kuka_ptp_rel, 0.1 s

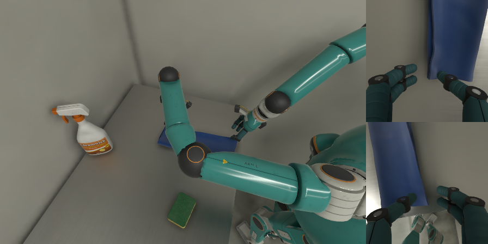R joints 146 8 -111 93 111 -39 157, 373 213 971, 29 23 -93, 62 -78 0, 34, tips 0 -26 145, 12 25 147, -12 25 146. L joints 78 70 -50 71 -94 98 152, 556 416 968, 0 0 -100, -70 72 0, 34, tips 0 26 145, 12 -25 146, -12 -25 146. Torso joints 461. Camera 81 613 1620, 54 -28 -79, -46 -89 0

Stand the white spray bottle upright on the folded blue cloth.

R: PTP_REL {A1 -0.01, A2 1.27, A3 0.74, A4 -0.09, A5 0.85, A6 -1.17, A7 -1.49}
R: GRIP(35.0)
L: PTP_REL {A1 1.41, A2 -0.61, A3 -0.09, A4 -1.21, A5 -0.09, A6 1.17, A7 -0.26}
L: GRIP(34.1)
